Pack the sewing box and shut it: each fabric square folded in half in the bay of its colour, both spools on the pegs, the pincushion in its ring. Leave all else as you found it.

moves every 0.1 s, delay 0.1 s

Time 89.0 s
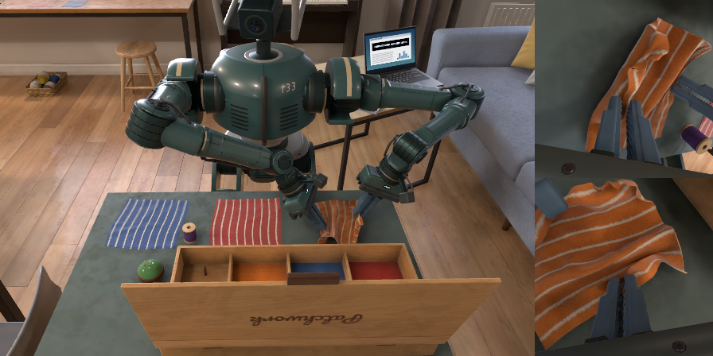C538 R537686434555582484472500404004e443606426 L560679439459591498409459497008e632628496

hold
hold
hold
L501500500
L503500500500500501500
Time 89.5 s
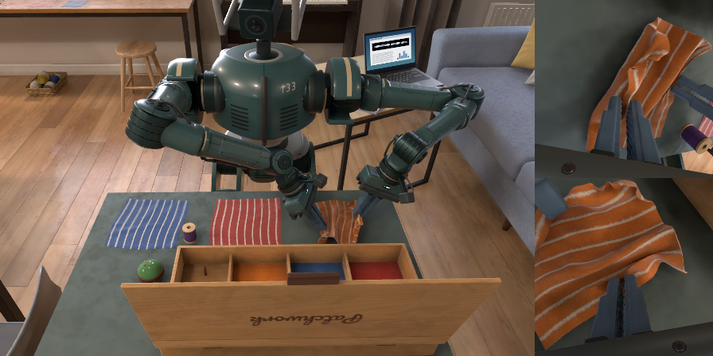C538 R537686434555582484472500404004e443606426 L560679439459591499409459497008e632628496

L506500500500500502500
L508500500500500502500
L510500500500500502500
L510501501500500503500
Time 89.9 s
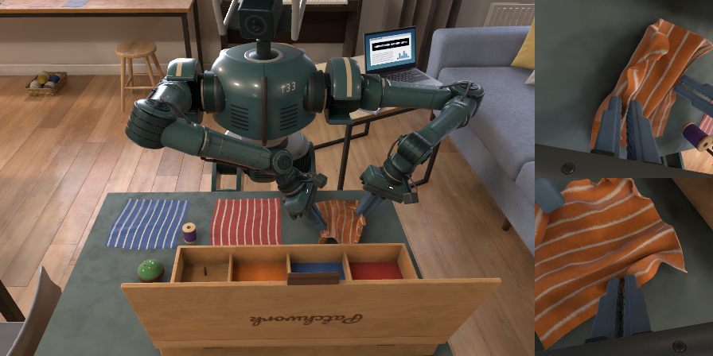C538 R537686434555582484472500404004e443606426 L562679439457590499410457497008e633627498

L511502500500500503500
L512502500500500503500
L513502500500500503500
L512504501
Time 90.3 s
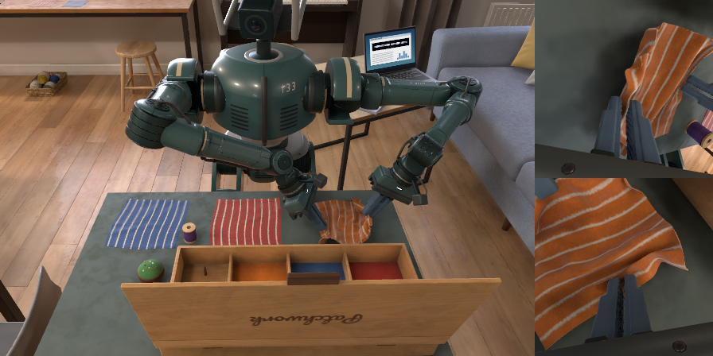C538 R537686434555582484472500404004e443606426 L566679439454589498411454497008e633626503

L511506500500500502500
L508506500
L508506500500500501500
L506505500
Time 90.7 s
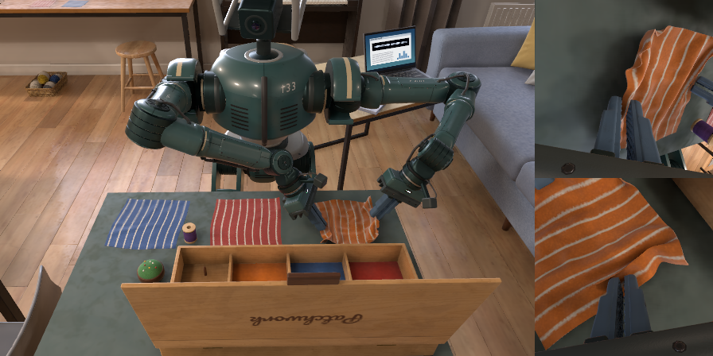C538 R537686434555582484472500404004e443606426 L571681440451587498413451497008e633625506

L505505500500500501500
L503503500
hold
hold
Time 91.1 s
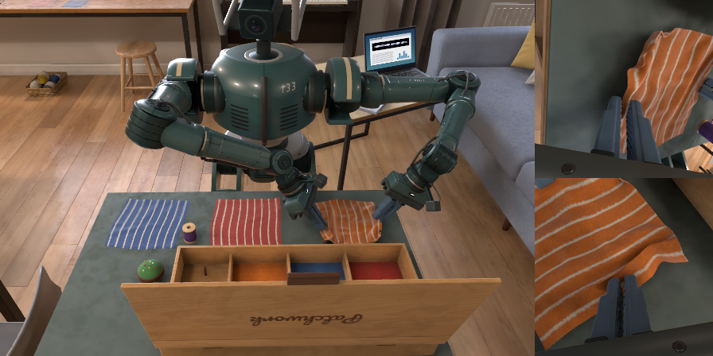C538 R537686434555582484472500404004e443606426 L573683440450586498414450497008e633624508

hold
L503502499
L505504499
L506505500
L506505500
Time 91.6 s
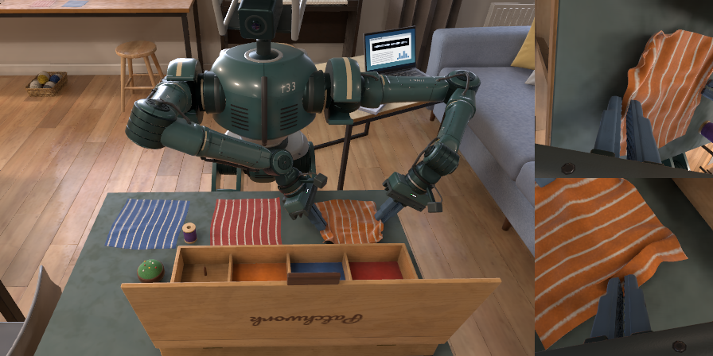C538 R537686434555582484472500404004e443606426 L574684440450586498414450497008e633624508

hold
hold
hold
L503496500500500500517
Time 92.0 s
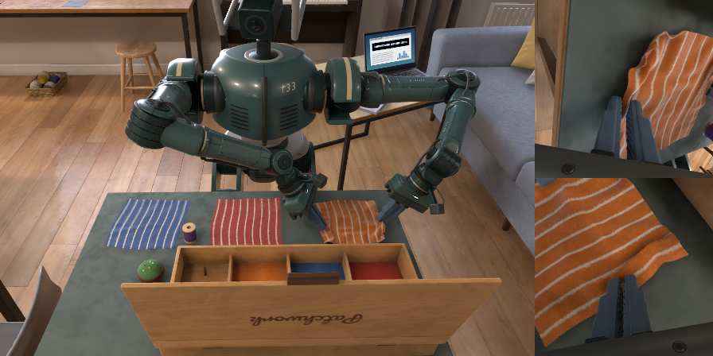C538 R537686434555582484472500404004e443606426 L575685440450586498414450497008e633624508

L506491500500500499521
L507487499500500496500
L506484498500500494510
L504481497500500491500
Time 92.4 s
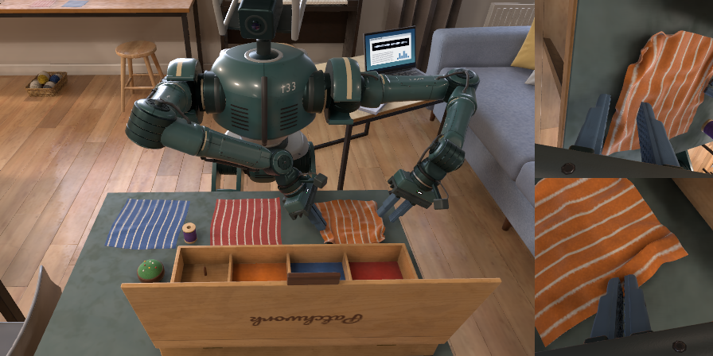C538 R537686434555582484472500404004e443606426 L578681440453588498412453497033e633624509

L502480497501500489504
L498481496501500487500
L494483495500500486500
L491485495500500486500
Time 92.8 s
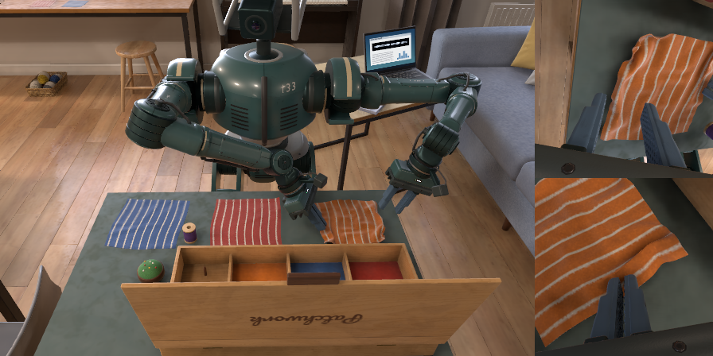C538 R537686434555582484472500404004e443606426 L578673438468595499405468497037e633625505

L489487495501500487504
L489490495500500489500
L490492496500500490500e496500472
L494495498
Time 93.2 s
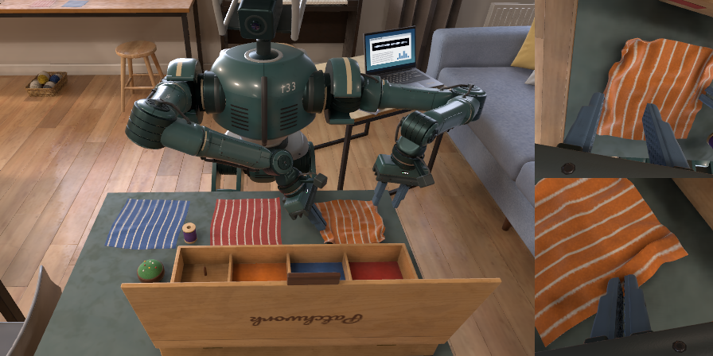C538 R537686434555582484472500404004e443606426 L574668436486599499401486497041e632627492

hold
L500501500500500500500
hold
R500501500 L500501500500500500503
R499493500 L501502501
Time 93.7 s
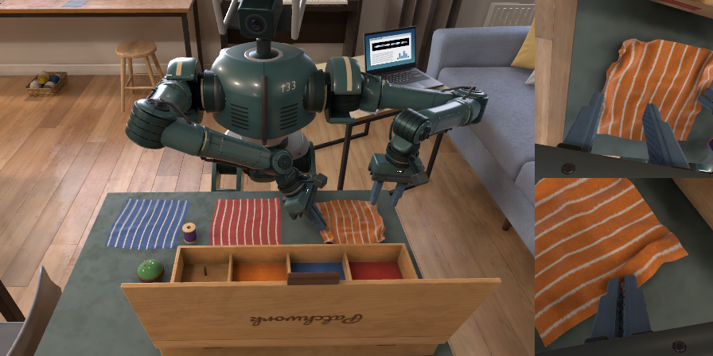C538 R537686434555582484472500404004e443606426 L572667436490599499401490496041e631627488

R498484500 L501503501500500500497
R497478500e495479507 L500503502
R496478500 L500504502500500500497
R495481500 L501504502
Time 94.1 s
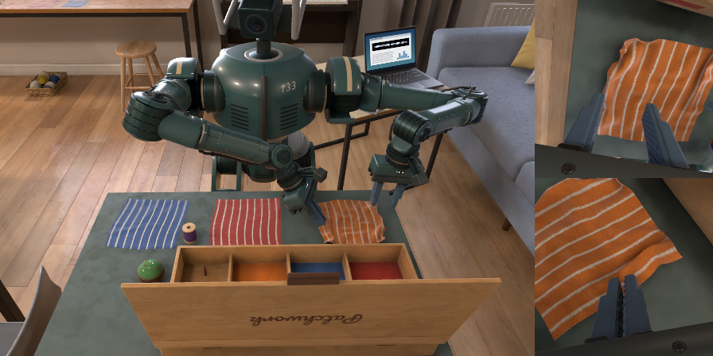C538 R537681434555582484472500404004e442601427 L573668436490599499401490497040e631627488

R494484500500501500500 L501504502
R492485499500502501500 L501504502
R489484499501503502504 L501504502
R486485500502504504500 L501505503500500499503
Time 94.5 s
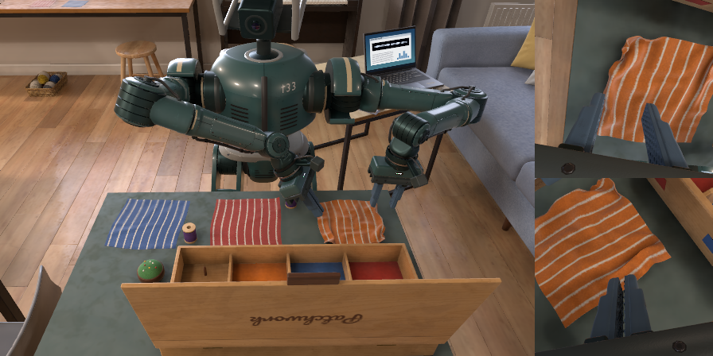C538 R534673434554582483471500404004e438595430 L573669437490599499401490496039e631627490

R483485499502506505503 L501505503
R479485499502508505500 L501505503500500500495
R476485500503510506503 L501506503500500500494
R473486499504512508500e488482512 L501506503
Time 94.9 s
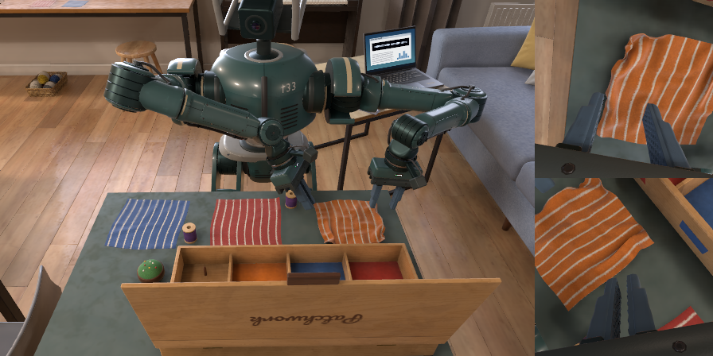C538 R527667433548586481463500407009e433588433 L573671438490600499401490496037e632627491

R471487499504513509503e487482513 L501506502
R468487499505514509500e485485513 L501506502
R466487499505515508503 L501507502
R466488499505516508500 L501507502
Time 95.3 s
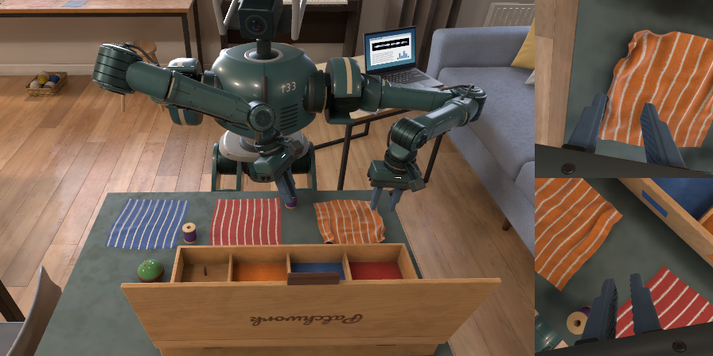C538 R514661433534592479446500416015e427582438 L574674439490600499401490496036e632627492

R466489500505516507503 L500507502500501499503
R466490500506515506500 L500507502
R468490500506514504500e479495513 L500507502500500500496
R469490500505514503500 L501507502
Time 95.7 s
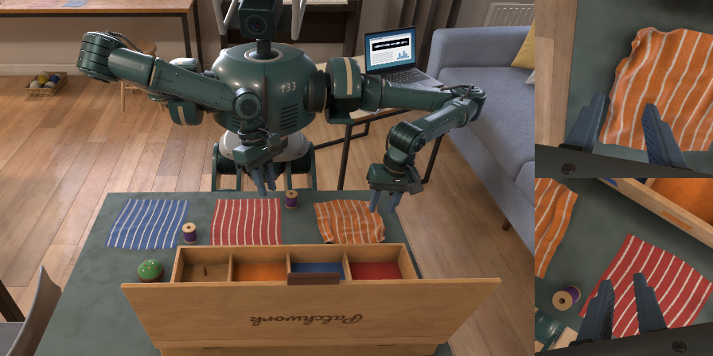C538 R500656433520596480428500430021e418578443 L574677440491600499400491497039e632628493

R471491500504514503505 L501507501
R471492499505513503500 L500507500
R472492499505512503500 L500507500
R472492500505512502500 L500507501
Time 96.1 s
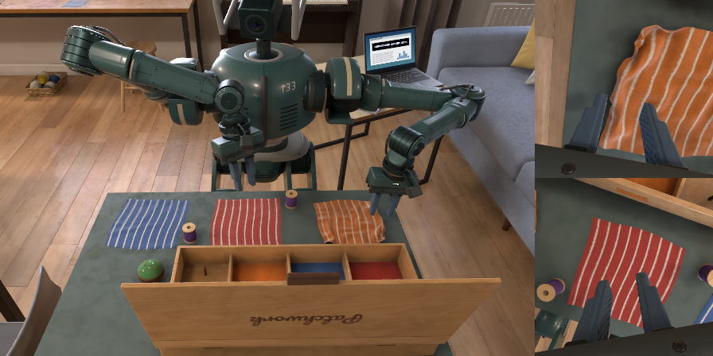C538 R487652433512598484416502446026e409578449 L574680441491600499400491497035e632628494

R473492501504513502503e481500514 L500507501
R474493500504512502500e484499515 L500506500
R476494500504511502500 L501506499
R477496500504511502500 L500506500
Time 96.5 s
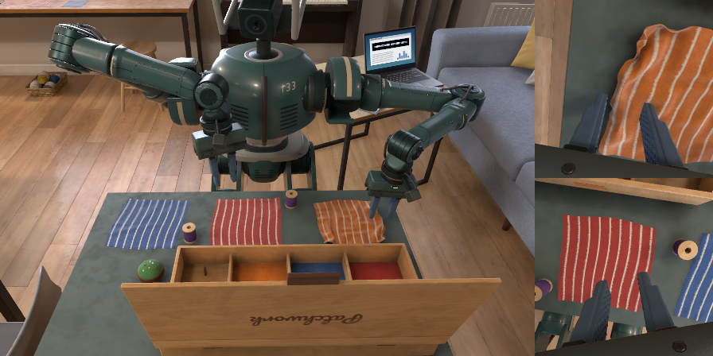C538 R476648433507599488408502462029e400578455 L574683441491600499400491497035e632628494

R478496500504510502503 L500505500
R480496500503509502500 L500505500
R481497500503509501500 L500505500
R482497500503508501500 L500505500
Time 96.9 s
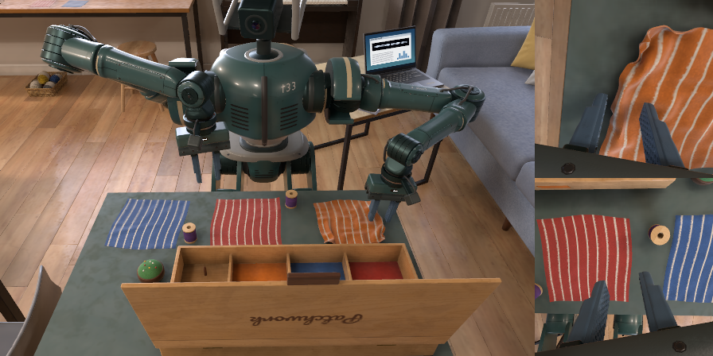C538 R466647433503600493403502476032e394580459 L574685441491600499400491497035e632629494

R483498500503508502500 L500504500
R484498500503508502500e492501508 L500504500
R485499501503507501503e492502509 L500504500
R485499501502507501500 L500504500
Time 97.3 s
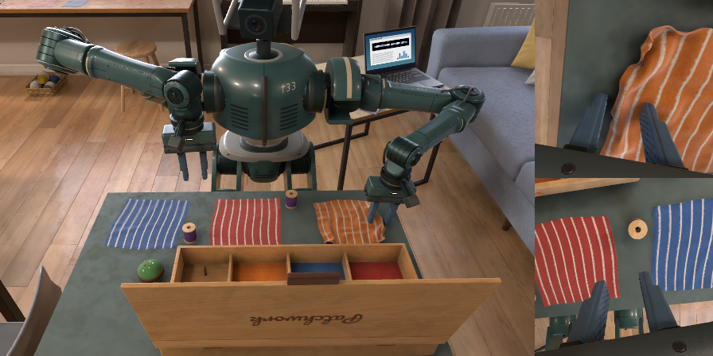C538 R459646433501600497401501488032e389582462 L574687441491600499400491497035e632629494

R486499501502506501500 L500505500
R492499500501504500500
hold
hold
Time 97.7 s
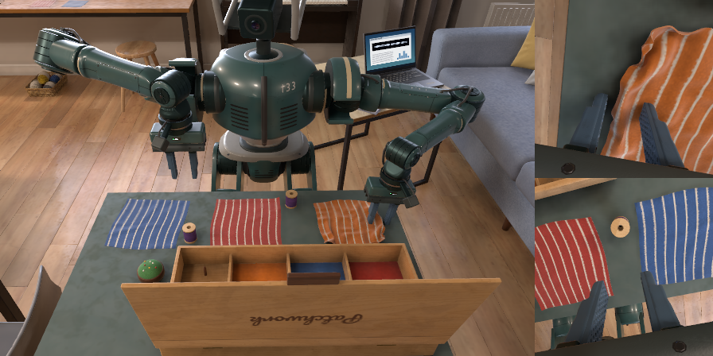C538 R454645433500600500400500497035e386584465 L574687441492600499400491497035e632629494

hold
R500500499
L499505500501500501490
L497505500
L495504500500500501480
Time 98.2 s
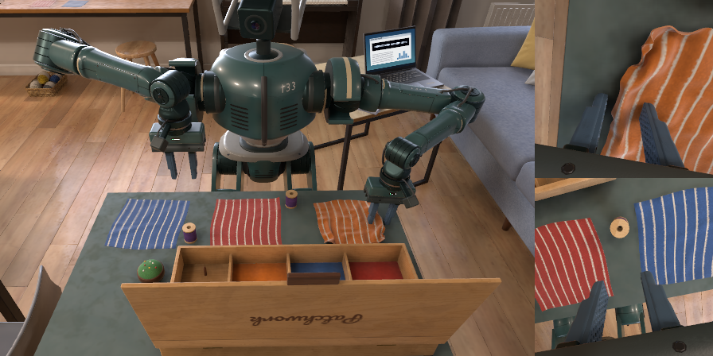C538 R454645433500600500400500497035e386584465 L574687441492600500400492497035e632629494

L490504500
L489503500500501502491
L489503500
L491502500500500502497
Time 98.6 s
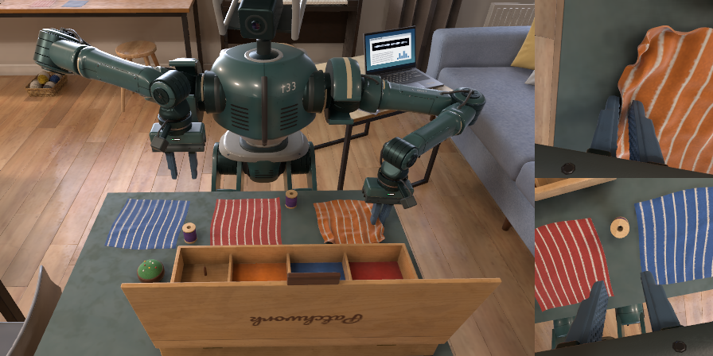C538 R454645433500600500400500497035e386584465 L573688441493600500400493497008e632630492

hold
hold
L498502501
hold
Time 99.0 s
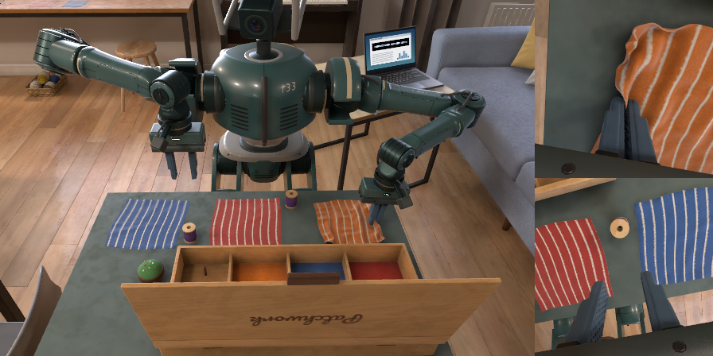C538 R454645433500600500400500497035e386584465 L571688440492600499400492497003e632630491

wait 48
L498497501501500499500
L498492501501500497500
L498488500500500495500
L498487500500500495500
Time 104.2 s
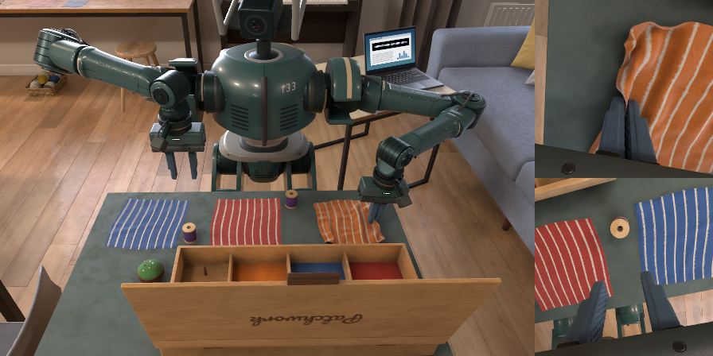C538 R454645433500600500400500497035e386584465 L570686441493600500400493497003e631631489

L496487499500500495500
L494486499500500494500
L491486499500500493500
L489487499500500492500
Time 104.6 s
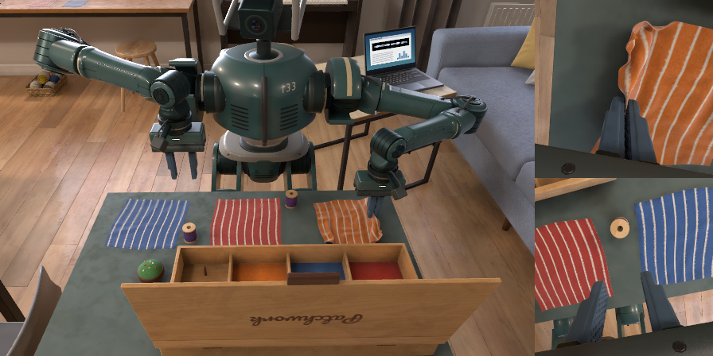C538 R454645433500600500400500497035e386584465 L569680441501600500400501497003e630631483

L487488499500500491500e486498466
L484489499500500491500
L481490499501500490500
L479492499501500489500e473496456
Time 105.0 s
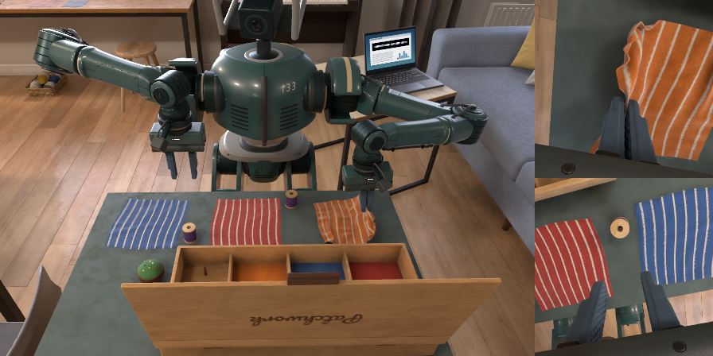C538 R454645433500600500400500497035e386584465 L563675440514599500401514497003e624631469

L478494498501500487500e466489454
L479496498501500486500e463485457
L480500498500500485500e461484460
L482504498500500484500e458481465
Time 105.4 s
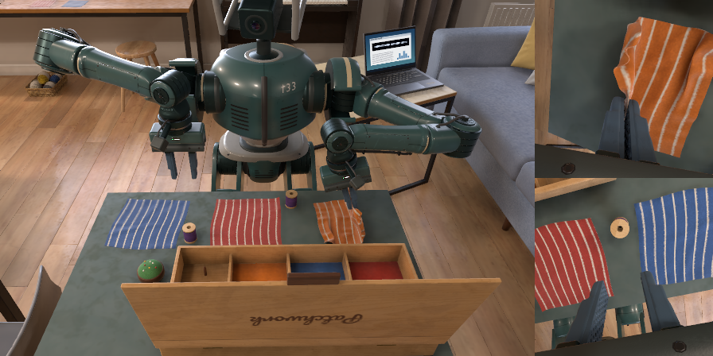C538 R454645433500600500400500497035e386584465 L554672439532595501405532497003e611627450

L483506498501500484500e455479469
L485507498501500484500e456481474
L487508499500501485500e458484479
L489509499500501486500e459487483
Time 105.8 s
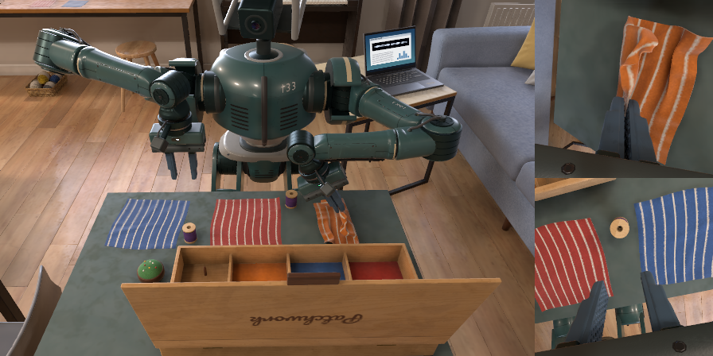C538 R454645433500600500400500497035e386584465 L547675438553585502415553497003e593619437

L491510499500500488500e464490487
L493511499500500490500e467490491
L495511500500500491500e472494493
L496510500500500492500e475497495
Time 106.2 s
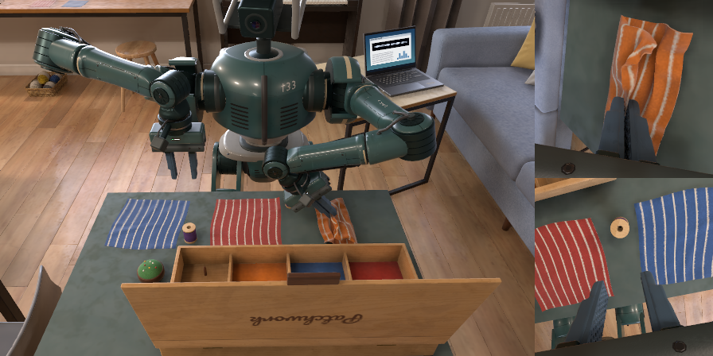C538 R454645433500600500400500497035e386584465 L543679438568573502427568498003e577614431

L498510500500500493500e479500496
L499511500500500494500e481500497
L499507500e490501498
hold
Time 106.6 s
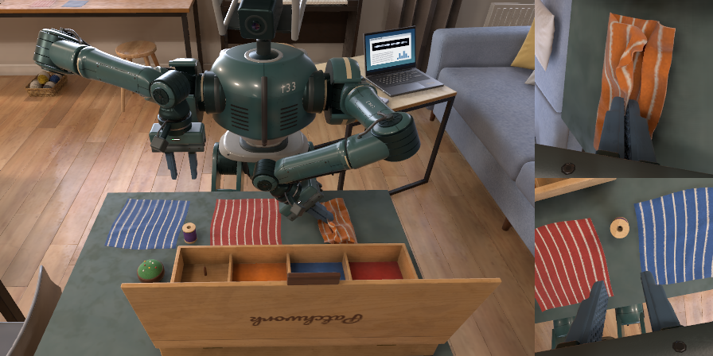C538 R454645433500600500400500497035e386584465 L542683438576565502435576498003e567614429

L500500500500500500500
hold
hold
L498500500500503501500e498497500
L497500499500506501500e492490501
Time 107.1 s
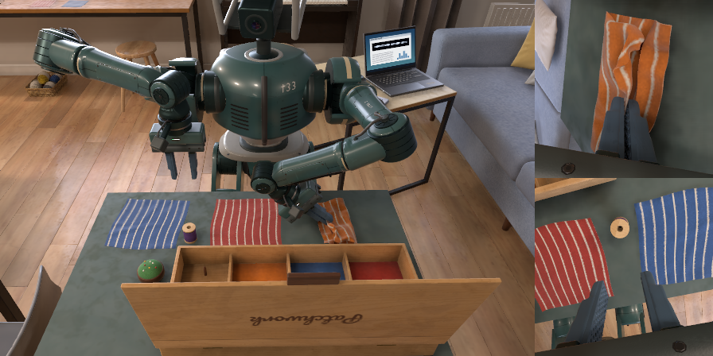C538 R454645433500600500400500497035e386584465 L542684438576564502436576498003e567614429

L495500499500508501500e489485501
L494500499501509502500e488484502
L494499499500509502500e490484502
L496500499500507501500e489486503
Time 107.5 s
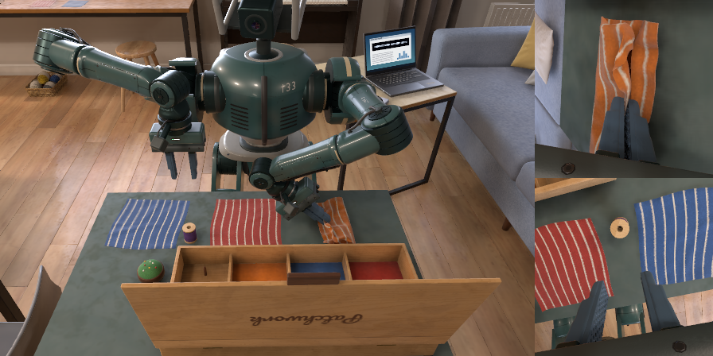C538 R454645433500600500400500497035e386584465 L540684438575566494434575505003e563609429

L498500500500504501500e494492502
L499500500
hold
hold
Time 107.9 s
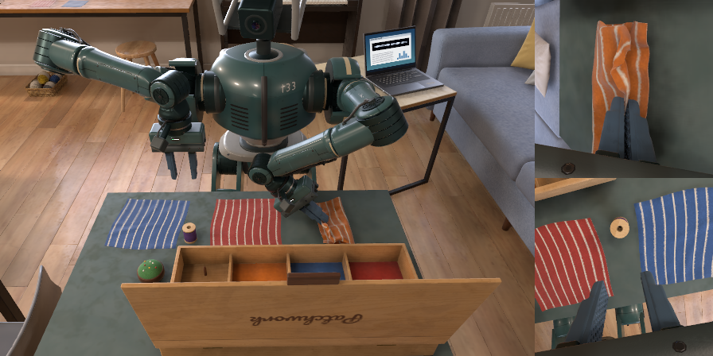C538 R454645433500600500400500497035e386584465 L539684437573567489434574509003e560605430

L495494500500500500520e495490502
L489487500500499501522e489482505
L485485500501498502500e489481506
L485486500501498503512e491483506
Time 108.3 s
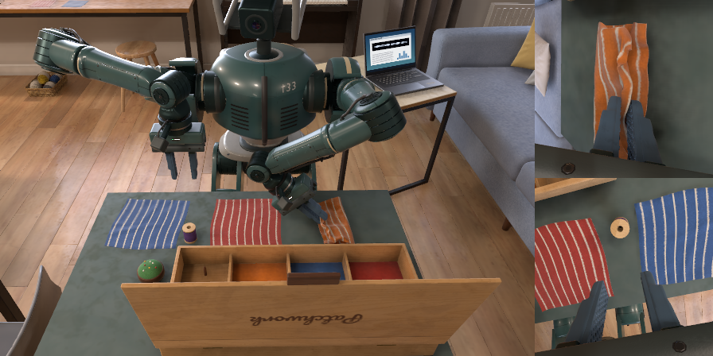C538 R454645433500600500400500497035e386584465 L537681437573568490433574509013e558602431

L489488500500498504500e497486505
L493489500500497504500e503489504
L498490500499496505500e510492504
L500490500498495506500
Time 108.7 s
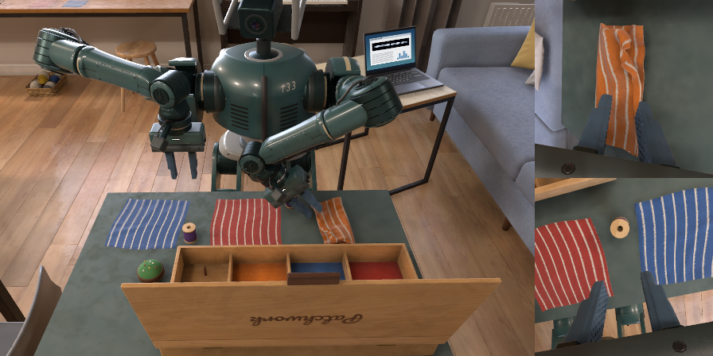C538 R454645433500600500400500497035e386584465 L532676437570571492429570507025e556596433

L502491500498494507500
L504491500498494507503
L505492500497493509500
L506491499496492510500
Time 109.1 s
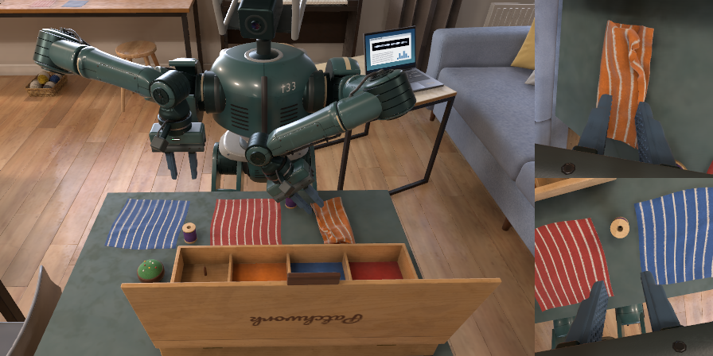C538 R454645433500600500400500497035e386584465 L533672437563578496422563499026e564593435

L507492499496490511500
L508492498496489512500
L509492498496489512500
L509493498496488513500
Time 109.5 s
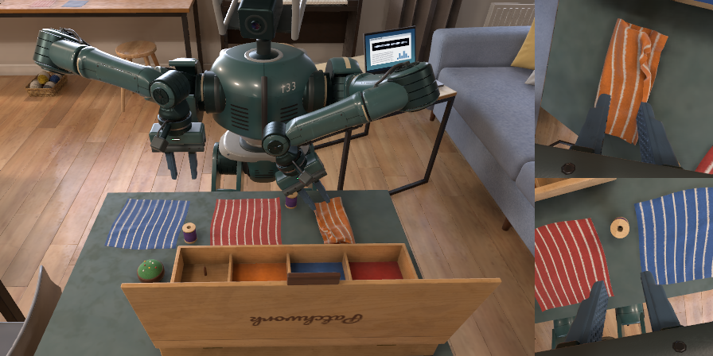C538 R454645433500600500400500497035e386584465 L536668437550587498414549485028e577590439

L508494498496488512505
L507494498496487512503
L507495497497487511500
L506496497497486511500
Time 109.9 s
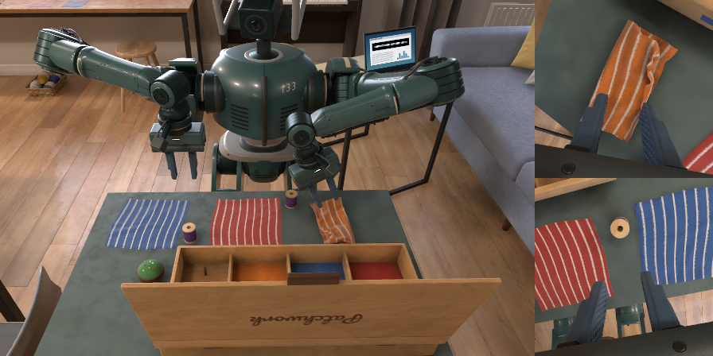C538 R454645433500600500400500497035e386584465 L539666436534594500411532466032e591590446

L506496497497486510500e525502517
L506495496497485510500
L506496495497484510500
L506496495497483510505
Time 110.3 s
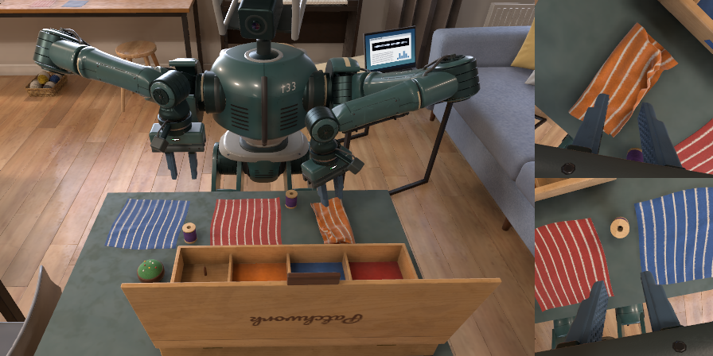C538 R454645433500600500400500497035e386584465 L542664435519598501417516447031e602592453

L506497495497484509500
L505497495497484507497
L504498495498484506500
L503498496499484505500
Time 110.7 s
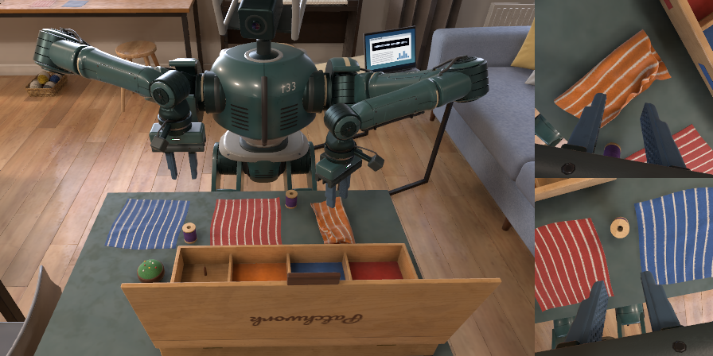C538 R454645433500600500400500497035e386584465 L544662433505600500430503428034e610595459

L502499496501485504500
L501500496501486502500e502498503
L501500496501487501500e501497502
L501500496501487501500e500498501
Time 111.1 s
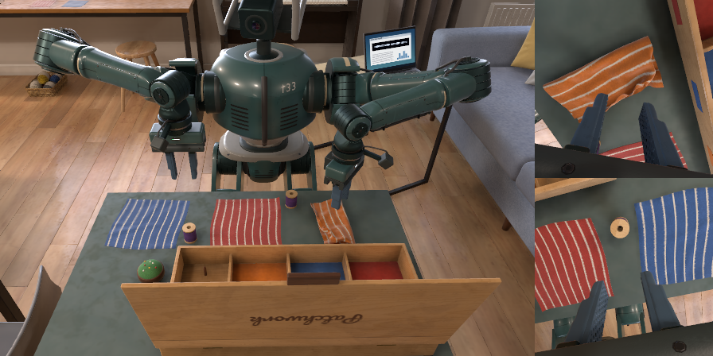C538 R454645433500600500400500497035e386584465 L545662431500600500448500415034e613597461

L501500496501487501500
L501500496501487500500
L501500497500488500500
L501501497500489500500
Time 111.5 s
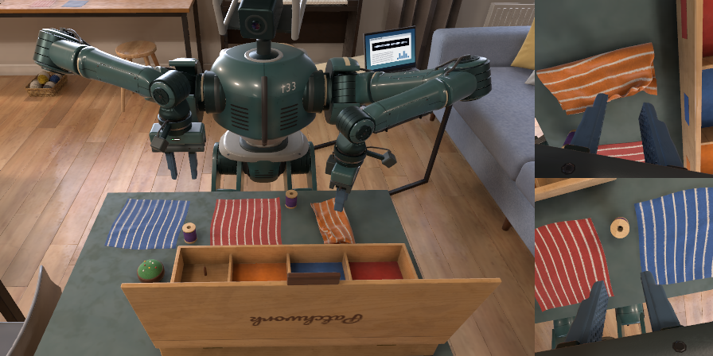C538 R454645433500600500400500497035e386584465 L545662429498600502465501406034e613596462

L500501497500489500500
L500501497500489499500
L501501497500490499500
L501501497499490499500
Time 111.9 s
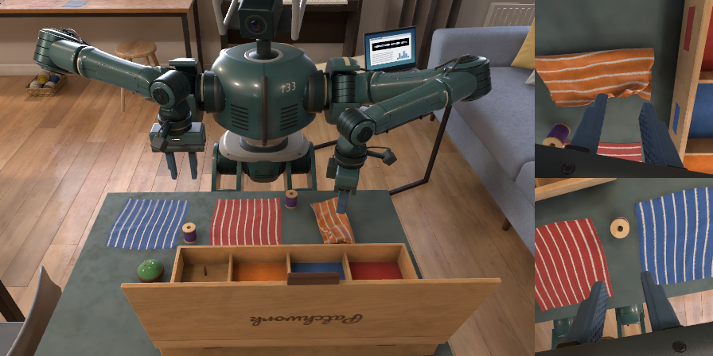C538 R454645433500600500400500497035e386584465 L546662428499600501481501402034e612596461

L500502497499490499500
L500502497499491500500
L500501497500492500500
L501501498500492500500
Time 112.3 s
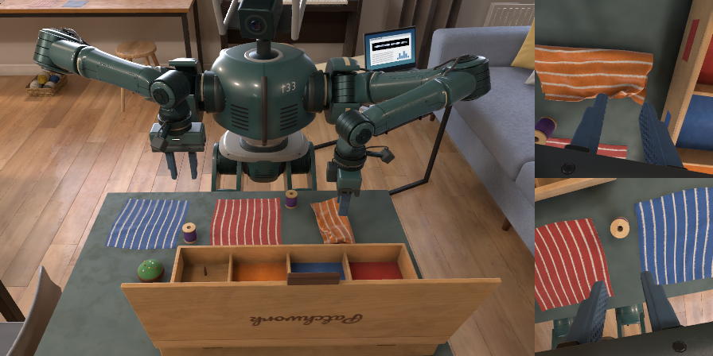C538 R454645433500600500400500497035e386584465 L546663427500600500495500400034e612595461

L500501499500495499500
hold
hold
hold
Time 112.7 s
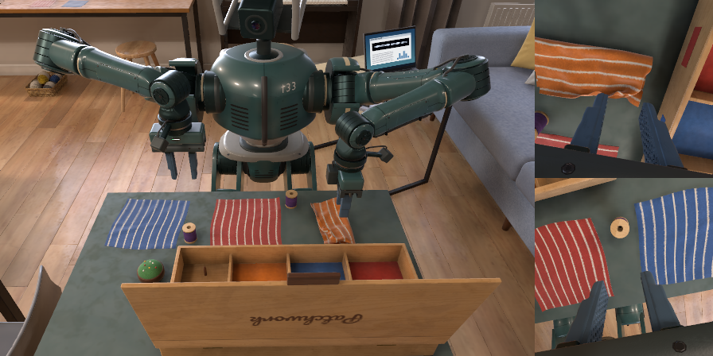C538 R454645433500600500400500497035e386584465 L546663426500600500503500400034e611595460

L500502501500504500495e500498501
L500505501500508500489e500499500
L500508501500511500500
L500509501500513500492
